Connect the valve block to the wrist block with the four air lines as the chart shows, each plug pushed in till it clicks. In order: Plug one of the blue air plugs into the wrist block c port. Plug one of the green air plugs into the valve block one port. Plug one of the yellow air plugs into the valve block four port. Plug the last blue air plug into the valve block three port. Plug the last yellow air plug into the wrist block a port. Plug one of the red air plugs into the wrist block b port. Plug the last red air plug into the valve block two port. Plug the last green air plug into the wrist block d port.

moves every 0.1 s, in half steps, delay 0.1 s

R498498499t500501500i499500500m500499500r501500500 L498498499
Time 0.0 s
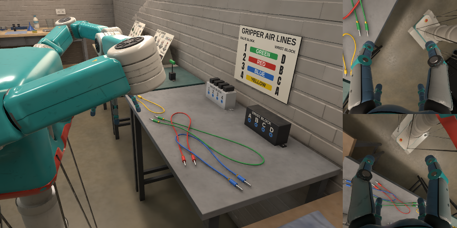C526 R453588438500600500478500598126t500427623i572500623m500572623r428500623e481532371 L437595517500600500522500402126t500573623i573500623m500427623r427500623e377541559

R501498496t500509500i491500500m500491500r509500500
R503496488t500512500i488500500m500488500r512500500
R512496465t500511499i489500499m500489499r511500499
R524496436t500508499i490500499m500490499r510500499
R535496413t500506500i489500500m500489500r511500500
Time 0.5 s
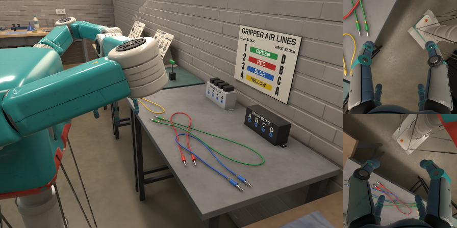C526 R455588432500600500478500597106t500440623i559500623m500559623r441500623e483532367 L437596517500600500522500402126t500573623i573500623m500427623r427500623e377541559

R542496395t500505500i488500500m500488500r512500500
R544498389t500505500i488500500m500488500r512500500
R545498388t500506500i488500500m500488500r512500500e495504371
R546496386t500508500i488500500m500488500r512500500
R546496386t500509500i488500500m500488500r512500500
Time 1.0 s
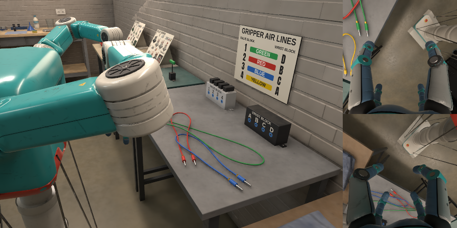C526 R467588403500600501478499598080t500449623i543500623m500543623r457500623e485534336 L437595517500600500522500402126t500573623i573500623m500427623r427500623e377541559

R547498387t500509500i488500500m500488500r512500500
R550496391t500511500i488500500m500488500r512500500
R547498392t500512500i495500500m500495500r505500500
R542504391t500512500i495500500m500495500r505500500
R540508399t500512500i497500500m500497500r503500500
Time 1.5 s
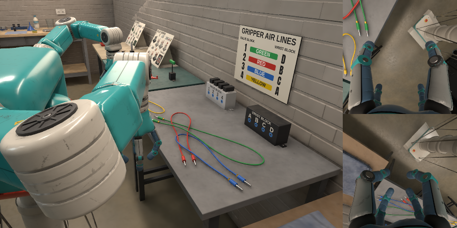C526 R479589372499600500478499597049t500466623i528500623m500528623r472500623e472537303 L437596517500600500522500402126t500573623i573500623m500427623r427500623e377541559

R538512412t500508498i485500495m500485495r515500495e439498437
R532512432t500503500i498500500m500498500r502500500
R523508452t500507497i490500496m500490496r510500496
R516506470t500516494i482500491m500482491r518500491
R508502484t500499501i505500502m500505502r495500502
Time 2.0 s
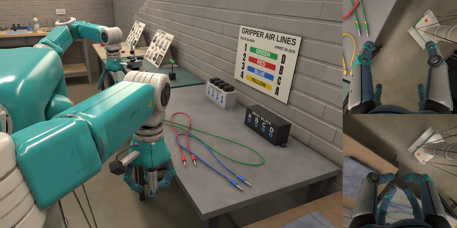C526 R488592352499600500478500598026t500478621i518500621m500518621r482500621e457537287 L437595517500600500522500402126t500573623i573500623m500427623r427500623e377541559

R502498494t500494503
hold
hold
hold
Ri501500500m500501500r499500500
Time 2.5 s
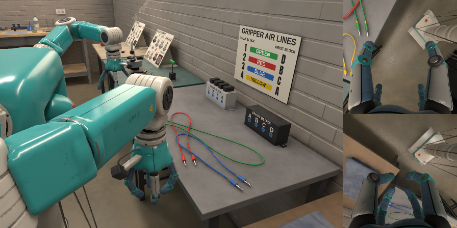C526 R488593351500600500478500597035t500476623i525500623m500525623r475500623e456537286 L437595517500600500522500402126t500573623i573500623m500427623r427500623e377541559

hold
hold
R497494501
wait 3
R498496499500502500500
R499496497500506500500
R498496492500514500500
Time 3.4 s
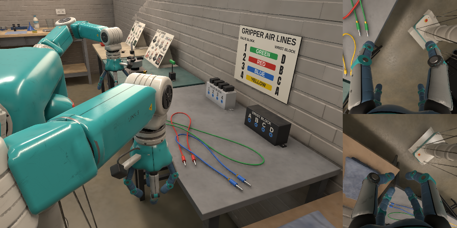C526 R488592351500600500478500598036t500476623i525500623m500525623r475500623e456537286 L437595517500600500522500402126t500573623i573500623m500427623r427500623e377541559

R497496486500526500500
R496496481501540498500
R495498475501550498500
R495496472500558500500
R494496469500564500500
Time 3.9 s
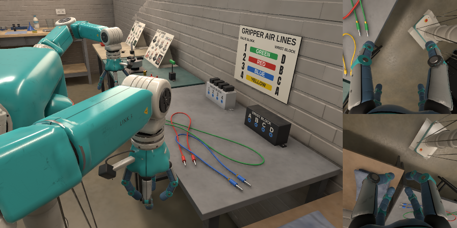C526 R488592347500600500508499600036t500476623i525500623m500525623r475500623e452536284 L437595517500600500522500402126t500573623i573500623m500427623r427500623e377541559

R494496469500566500500
R494496469500566500500
R494496469500564500500
R494498469501564498500
R496498471501566498500
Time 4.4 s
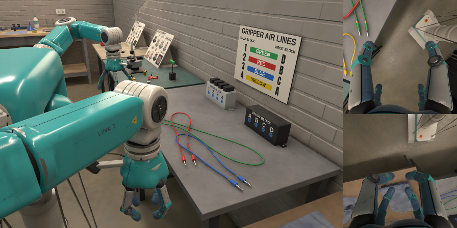C526 R486592339501600500564499577036t500476623i525500623m500525623r475500623e444535279 L437595517500600500522500402126t500573623i573500623m500427623r427500623e377541559

R496498471500566500500
R495498468500566500500
R495496468498566499500
R494496469498564499500
R494496469500564500500
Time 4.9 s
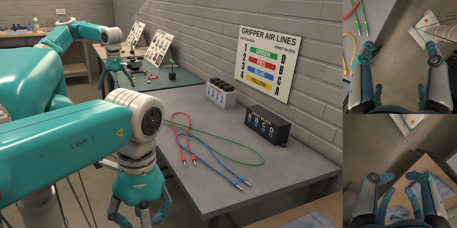C526 R485592330501600500597499524036t500476623i525500623m500525623r475500623e436533277 L437595517500600500522500402126t500573623i573500623m500427623r427500623e377541559

R494496469500566500500
R494496469498566499500
R496496471498566499500
R497500469500564500500
R497508469500564500500
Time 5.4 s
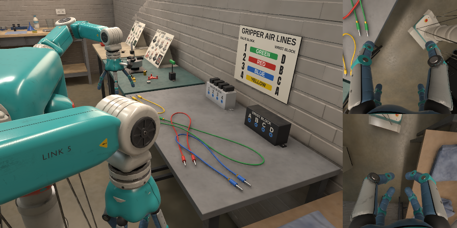C526 R484592322501600498593498463036t500476623i525500623m500525623r475500623e430532275 L437595517500600500522500402126t500573623i573500623m500427623r427500623e377541559

R497518472499562502500
R498526474499556502500
R497532476498548499500
R497530483498536499500
R497522491500524500500
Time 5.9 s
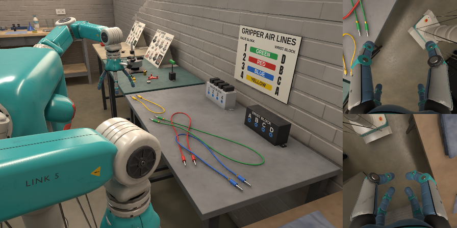C526 R483599314499600497559498420036t500476623i525500623m500525623r475500623e426531274 L437595517500600500522500402126t500573623i573500623m500427623r427500623e377541559

R497514493500514500500
R498506496
hold
R498496499500500500500
hold
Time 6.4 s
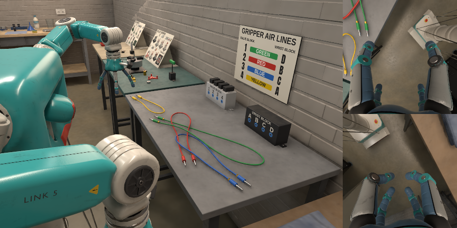C526 R483603313499600497549498413036t500476623i525500623m500525623r475500623e426532274 L437595517500600500522500402126t500573623i573500623m500427623r427500623e377541559

hold
hold
B500500505
B500500514
B500500526
R499496502 L497496500 B500501537
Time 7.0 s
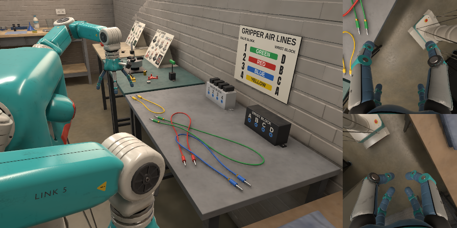C526 R485603315499600497551498414036t500476623i525500623m500525623r475500623e428532274 L434595518500600500524500403126t500573623i573500623m500427623r427500623e375541559

B500501546
L499498502 B500502554
B500503562
R499498501 B500504567
B500506572
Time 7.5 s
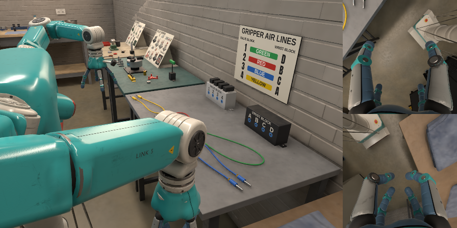C526 R502603334499600497566498425036t500476623i525500623m500525623r475500623e452532283 L414595524500600500542500409126t500573623i573500623m500427623r427500623e350541554

L499498501 B500507577
R501498502 B500508579
B501510580
B501513579
B501514577
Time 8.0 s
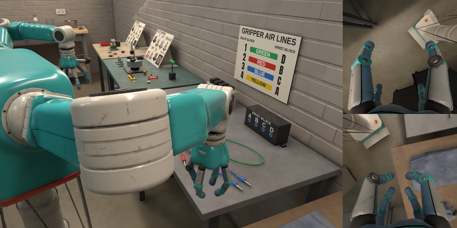C526 R521603369500600497585498447036t500476623i525500623m500525623r475500623e487532305 L382595526500600500566500425126t500573623i573500623m500427623r427500623e313541537

B501516575
B501518570
B502520565
B504522559
B504522548
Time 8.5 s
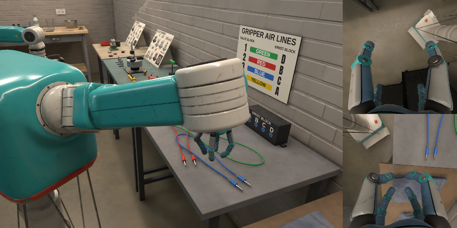C526 R529603405501600497596498471036t500476623i525500623m500525623r475500623e513532334 L353595520500600500583500445126t500573623i573500623m500427623r427500623e284541511

B503523534
R501496494 L502496498 B502524525
B502525519
L500496500 B502526511
R498498500
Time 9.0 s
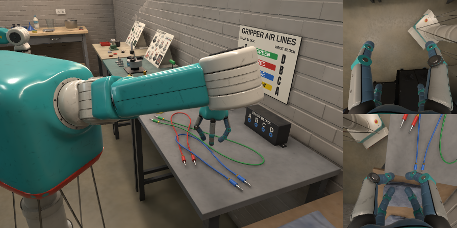C526 R530603421502600497598498482036t500476623i525500623m500525623r475500623e523532352 L342595516500600500589500455126t500573623i573500623m500427623r427500623e273541497

hold
hold
hold
hold
hold
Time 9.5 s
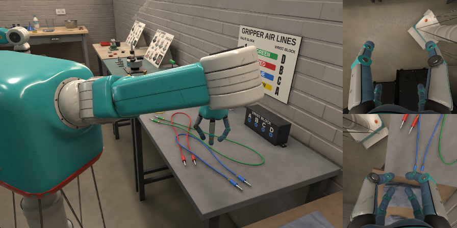C526 R529603421502600497598498482036t500476623i525500623m500525623r475500623e523532353 L343595516500600500589500455126t500573623i573500623m500427623r427500623e273541497

hold
B500500500
B504500497
B514500490
B525499478
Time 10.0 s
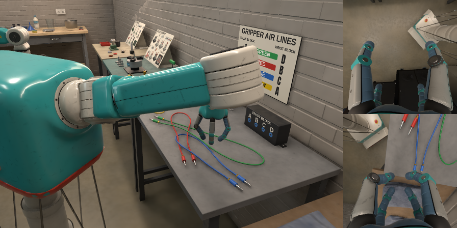C526 R530602422502600497598498483036t500476623i525500623m500525623r475500623e524532353 L342595516500600500589500455126t500573623i573500623m500427623r427500623e273541497

R505500508 L505500510 B536498460
R504502504 B545497448
R502500498 L504498502 B553496441
B560494438
B564493439
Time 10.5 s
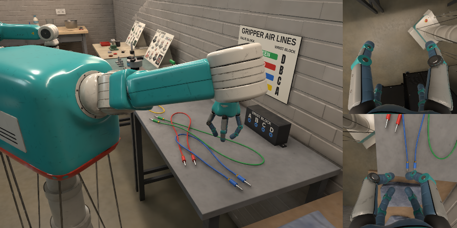C526 R541603426501600497596498471036t500476623i525500623m500525623r475500623e527532359 L367595542500600500583500445126t500573623i573500623m500427623r427500623e292542527

B565493440
B564492444
B560490455
B555490469
R502498499 L499496498 B547489483
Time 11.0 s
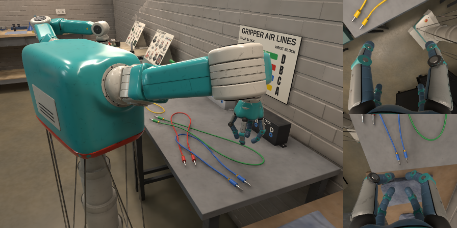C526 R557603421501600497586498449036t500476623i525500623m500525623r475500623e527532359 L416596575500600500568500427126t500573623i573500623m500427623r427500623e339542578

B536489493
R496494500 L494496497 B524488503
L492494493 B512487512
hold
hold
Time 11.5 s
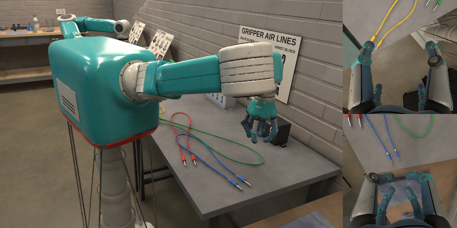C526 R566603424500600497583498444036t500476623i525500623m500525623r475500623e531532363 L434595586500600500563500423126t500573623i573500623m500427623r427500623e363541597

hold
hold
hold
hold
hold
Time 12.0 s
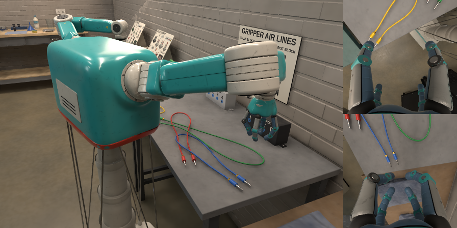C526 R567603426500600497584498445036t500476623i525500623m500525623r475500623e535532365 L432595586500600500565500424126t500573623i573500623m500427623r427500623e360541595

hold
hold
R500498500 L500498500 B500500500 E497501
E481507
E452519
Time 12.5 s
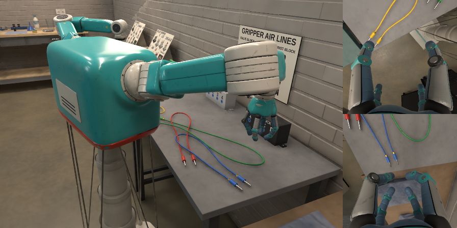C526 R568603427500600497584498446036t500476623i525500623m500525623r475500623e535532366 L432595586500600500565500424126t500573623i573500623m500427623r427500623e360541596

E418532
E388544
R499496498 E369551
E364553
E372550
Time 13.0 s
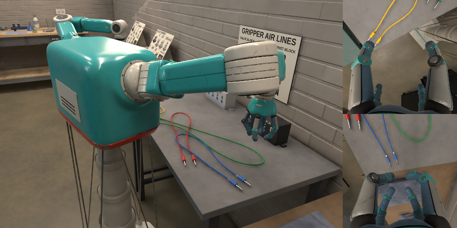C526 R567603426500600497584498446036t500476623i525500623m500525623r475500623e535532366 L431596586500600500565500424126t500573623i573500623m500427623r427500623e360541595

E394541
E428528
hold
hold
hold
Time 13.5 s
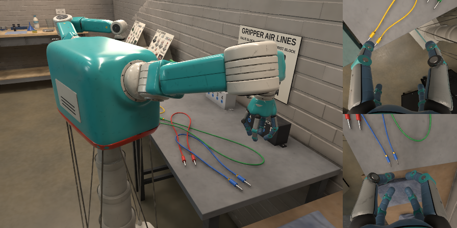C526 R567603426500600497584498446036t500476623i525500623m500525623r475500623e535532365 L431596586500600500565500424126t500573623i573500623m500427623r427500623e359541595

hold
hold
hold
hold
R490498497500494500500
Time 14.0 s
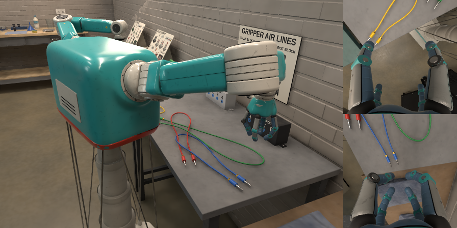C526 R567603426500600497584498446036t500476623i525500623m500525623r475500623e535532365 L431596586500600500565500424126t500573623i573500623m500427623r427500623e359541595

R478502494500488500500
R464522493500480500500
R455548492500472500500
R455574492500470500500
R461592491500472500500
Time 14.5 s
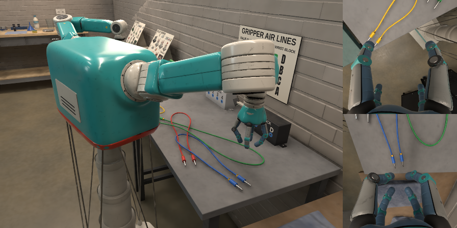C526 R559611425501600497592498461036t500476623i525500623m500525623r475500623e533531364 L431596586500600500565500424126t500573623i573500623m500427623r427500623e359541595

R466588493502478500500
R472570494502484498500
R482542496500490498500
R490518499500494500500
R496504500
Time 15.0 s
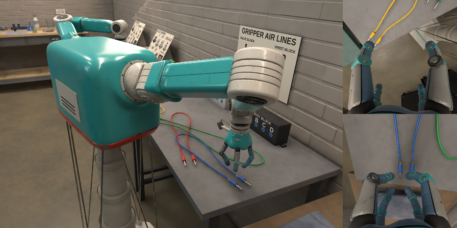C526 R552630424502600497597497477036t500476623i525500623m500525623r475500623e538536366 L431596586500600500565500424126t500573623i573500623m500427623r427500623e360541595

hold
hold
R498504504
R497514508
R495532514
